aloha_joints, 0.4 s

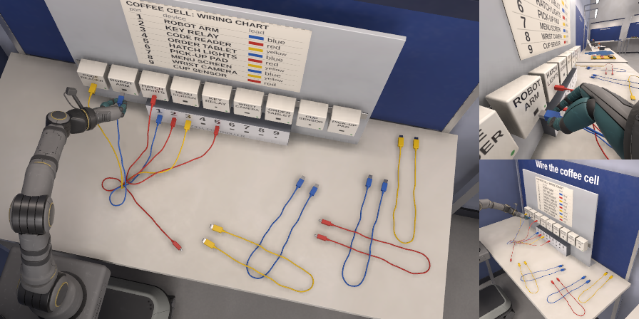R joints 4 24 17 99 98 -50 -10, 622 -37 190, 77 0 -64, 1 -100 0, 4, tips 13 27 105, 14 49 106, 6 38 53. Torso joints 507. Base. Camera -84 -544 1755, 36 8 -93, 21 -98 0
[0.079, 0.413, 0.293, 1.728, 1.707, -0.874, -0.170, 0.05, 0.013, 0.027, 0.105, 0.014, 0.049, 0.106, 0.006, 0.038, 0.053, 0.507, 0.000, 0.000, 0.000]

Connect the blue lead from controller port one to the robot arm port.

[0.064, 0.452, 0.303, 1.655, 1.773, -0.957, -0.222, 0.00, 0.015, 0.043, 0.100, 0.016, 0.034, 0.100, 0.006, 0.038, 0.053, 0.507, 0.000, 0.000, 0.000]
